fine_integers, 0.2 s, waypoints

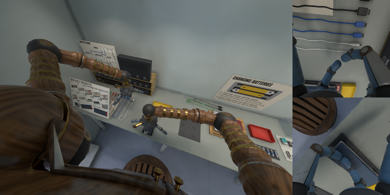R 399 116 41, -1 -1 -100, 100 0 -1, 4, tips 0 -12 162, 146 0 157, 0 12 162, -146 0 157. L 594 382 79, -1 0 -100, 64 77 -1, 7, tips 0 13 163, 146 0 158, 0 -13 163, -146 0 158. Base. Head 20 52. Camera 108 29 839, 58 21 -79, 34 -94 0
39907,11559,4081,22231,22186,-135,432,0,-1191,16248,14628,7,15693,22,1201,16224,-14601,7,15738,59411,38229,7850,-10736,-29457,63,677,0,1292,16274,14573,-2,15753,-29,-1345,16295,-14576,-1,15778,0,0,0,3492,9003

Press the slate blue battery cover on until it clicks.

39956,11514,3434,22205,22172,-162,234,0,-1087,16153,14128,7,16143,22,1052,16136,-14051,8,16188,59452,38228,7817,-10704,-29543,118,690,0,1297,16270,14471,-2,15845,-29,-1358,16292,-14493,-1,15839,20,29,0,3474,9002
